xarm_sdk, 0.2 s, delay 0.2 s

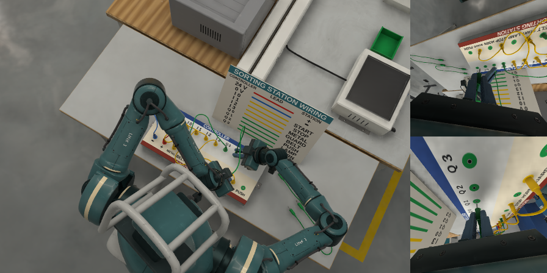R 432 -42 92, -6 64 -77, -100 -9 0, 11. L 297 -58 240, 35 -21 -91, 52 85 0, 10. Base. Camera 57 -96 1511, 25 13 -96, 49 -87 1
right.set_servo_cartesian([431.8, -41.9, 92.5, 179.7, 40.0, -85.1])
right.set_gripper_position(82)
left.set_servo_cartesian([297.2, -58.1, 239.8, 180.0, 24.4, 148.7])
left.set_gripper_position(79)
base.move(0.0, 0.0, 0.0)

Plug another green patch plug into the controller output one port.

right.set_servo_cartesian([431.9, -42.3, 89.3, 179.8, 39.9, -85.1])
right.set_gripper_position(1)
left.set_servo_cartesian([295.9, -52.4, 223.2, 179.9, 24.1, 149.8])
left.set_gripper_position(1)
base.move(-0.1, 0.3, 0.0)
